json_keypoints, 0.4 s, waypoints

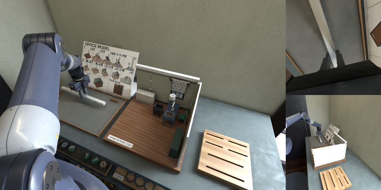R 579 375 55, 0 0 -100, 100 -7 0, 19. Base. Camera 60 -215 660, 71 28 -65, 37 -93 1
{"arm": {"points": [579.0, 375.0, 175.5, 559.4, 376.5, 55.5, 598.5, 373.6, 55.5]}, "base": [0.0, 0.0, 0.000]}

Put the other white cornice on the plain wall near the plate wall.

{"arm": {"points": [552.6, 264.0, 290.5, 538.6, 270.3, 170.5, 566.9, 258.4, 170.5]}, "base": [0.0, -0.2, 0.000]}
